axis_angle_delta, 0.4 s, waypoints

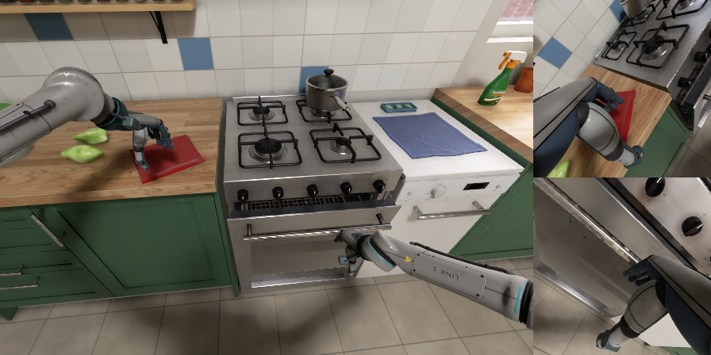R 573 -172 717, 0 0 -100, 97 24 0, 93, tips 15 -10 122, 21 103 119, 4 106 123, -12 105 119, -28 101 98. L 584 350 1048, 0 0 -100, -98 18 0, 76, tips 15 -2 122, 21 -93 122, 4 -93 123, -12 -94 120, -28 -93 103. Camera 133 12 1408, 74 10 -66, 14 -99 0

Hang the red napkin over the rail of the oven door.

right position: 4.3 1.1 0.9; rotation: -0.09 0.22 -0.97 1.2; thumb: 0.0 0.0 0.0; index: 0.0 0.0 0.0; middle: 0.0 0.1 0.0; ring: 0.0 0.0 0.0; little: 0.0 0.0 0.0
left position: 5.2 6.9 -2.8; rotation: 0.09 -0.10 0.99 4.7; gripper: 7.6; thumb: 0.0 0.0 0.0; index: 0.0 0.1 0.0; middle: 0.0 -0.1 0.0; ring: 0.0 -0.1 0.0; little: 0.0 0.0 0.0
